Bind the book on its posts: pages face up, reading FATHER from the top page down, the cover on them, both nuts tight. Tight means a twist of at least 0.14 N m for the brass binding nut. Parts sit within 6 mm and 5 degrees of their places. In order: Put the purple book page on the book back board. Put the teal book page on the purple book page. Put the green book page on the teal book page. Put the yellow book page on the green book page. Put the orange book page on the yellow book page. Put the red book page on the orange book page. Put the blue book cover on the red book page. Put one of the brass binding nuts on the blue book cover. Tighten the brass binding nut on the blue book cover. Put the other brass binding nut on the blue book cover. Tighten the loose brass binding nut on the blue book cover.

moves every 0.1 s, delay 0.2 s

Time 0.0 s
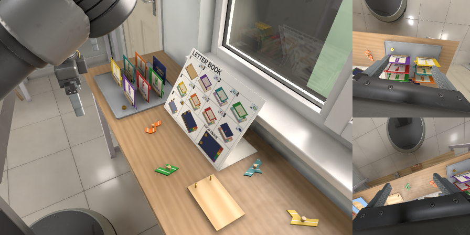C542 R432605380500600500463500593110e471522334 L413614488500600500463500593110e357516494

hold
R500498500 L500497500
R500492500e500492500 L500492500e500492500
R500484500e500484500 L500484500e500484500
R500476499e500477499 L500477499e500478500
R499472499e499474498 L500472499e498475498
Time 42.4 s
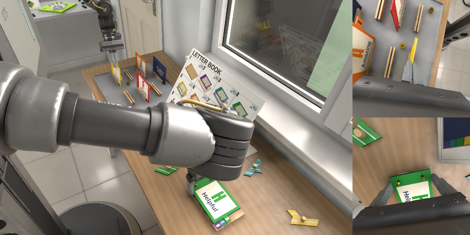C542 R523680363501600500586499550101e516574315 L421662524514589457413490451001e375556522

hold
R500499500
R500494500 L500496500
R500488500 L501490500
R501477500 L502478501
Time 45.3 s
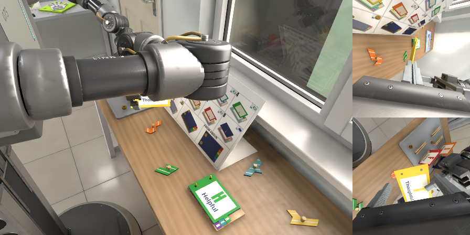C542 R463632427495582557493442581110e511559346 L477633441550552430505418443001e394567519

hold
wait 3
R500505503
R499510507
R498513509
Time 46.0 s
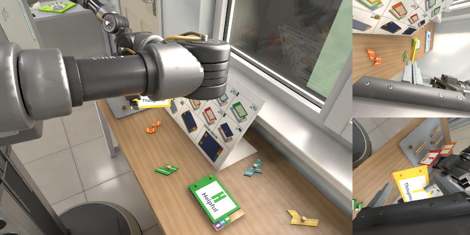C542 R463632427496582557494442581110e511559346 L477633440550551430505418443001e395567519

R498513510
R498512508
R499508506500500499485
R500504503
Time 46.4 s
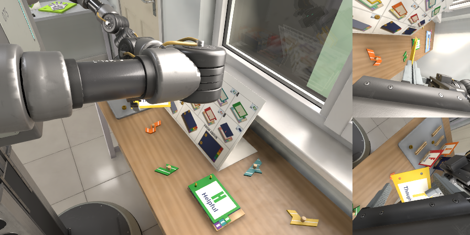C542 R462636431495582557494442582110e509563348 L477633440550552431505418443001e395567519

R500501501
hold
L500500499500500500517
hold
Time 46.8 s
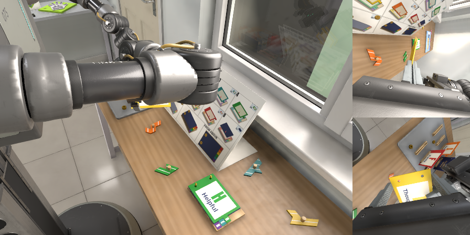C542 R462639432496582557493442582101e508564349 L477633440550552431505418443001e395567519

R500500500500499500490
hold
L500499501
L499496505
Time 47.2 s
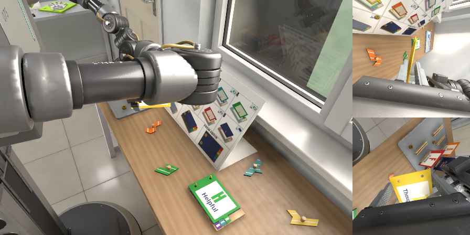C542 R462639433496582557492442581101e508564349 L477633440550552431505418443018e395567519

R501500498500501501500 L498492512
R505500494499503501500 L496487526502503499500
R511501487497506502500 L493485540505507497508
R524502474494512503500 L489490553509513495500
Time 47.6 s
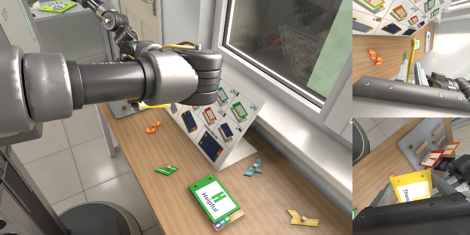C542 R463639432496582557494443582101e508564349 L476631444550552431504418442018e394565519

R536503461490518505500 L484496561513518493500
R544505452488522506500 L482501566516522492500
R549506447487524506500 L482503570518524491500e500479501
R549508445487525507500 L482505571519524491500e510479502
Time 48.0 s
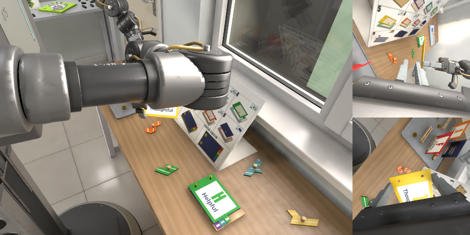C542 R473640420501587549512451586101e512562343 L471628466541558430486428432018e387557522

R549509445486525507500 L481507572519524491500
R548511446486525507500 L481510571518524491500
R548512445486525507500 L481512572518525491500
R547514446487525507500 L482515571519525491500
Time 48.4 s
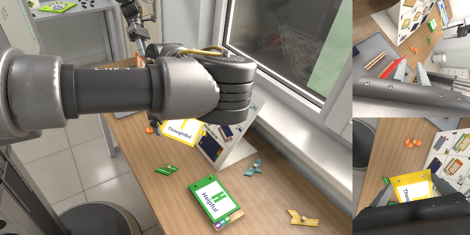C542 R493643399506595531546470583101e517557329 L464630494527571435454450427026e388550522

R546517447487524506500 L483519570519525491500
R543521449487523506500 L484525567519523492500
R538524455489521506500 L486530561517521493500
R529525465492516504500 L489535548513516495500
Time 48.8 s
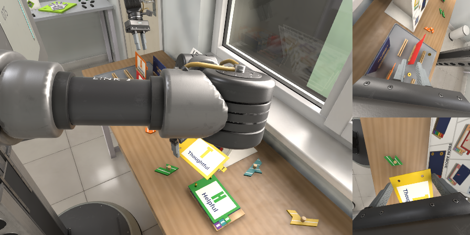C542 R512649377504599511574489566101e520556316 L457636522518582446426475437026e400546521

R519523477495510502500 L492534534509511496500
R511517487 L495528520
R505510494499501500500 L497518510
R502504498 L499509503
